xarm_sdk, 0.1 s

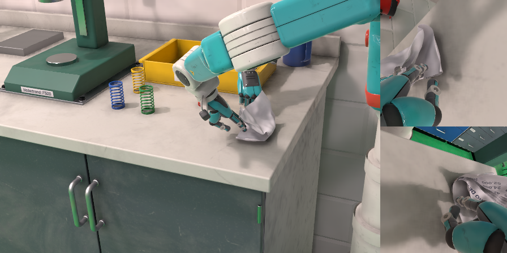R 313 -49 854, 8 -12 -99, -52 84 -15, 0, tips 21 55 58, 14 90 70, 3 27 42, -7 24 39, -14 25 36. L 346 110 871, 36 -3 -93, 68 70 24, 33, tips 21 -55 58, 18 -95 63, 3 -101 67, -6 -25 39, -14 -25 36. Camera 6 912 1324, 39 -80 -45, -91 -42 -4
right.set_servo_cartesian([313.4, -49.2, 853.9, -171.5, 0.4, -148.1])
right.set_gripper_position(0)
right.move_thumb(20.6, 54.7, 57.7)
right.move_index(13.7, 89.6, 69.6)
right.move_middle(3.3, 26.6, 42.1)
right.move_ring(-6.8, 24.5, 38.7)
right.move_little(-14.3, 24.8, 36.0)
left.set_servo_cartesian([346.5, 110.3, 871.4, 165.6, 16.1, 131.8])
left.set_gripper_position(447)
left.move_thumb(20.5, -55.0, 57.9)
left.move_index(17.7, -95.1, 63.5)
left.move_middle(3.0, -101.4, 67.1)
left.move_ring(-6.2, -25.0, 39.0)
left.move_little(-13.8, -25.1, 36.0)

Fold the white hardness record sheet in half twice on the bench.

right.set_servo_cartesian([313.5, -50.2, 851.0, -170.5, 0.3, -148.1])
right.move_thumb(20.4, 54.4, 57.1)
right.move_index(27.9, 89.4, 67.6)
right.move_middle(3.3, 26.8, 41.7)
right.move_ring(-6.1, 24.2, 39.2)
right.move_little(-13.6, 24.0, 36.4)
left.set_servo_cartesian([345.9, 110.3, 871.3, 165.6, 16.1, 131.8])
left.set_gripper_position(449)
left.move_thumb(20.5, -55.0, 58.9)
left.move_index(17.5, -95.4, 63.1)
left.move_middle(2.7, -101.5, 66.7)
left.move_ring(-6.1, -24.8, 39.2)
left.move_little(-13.6, -25.2, 36.0)
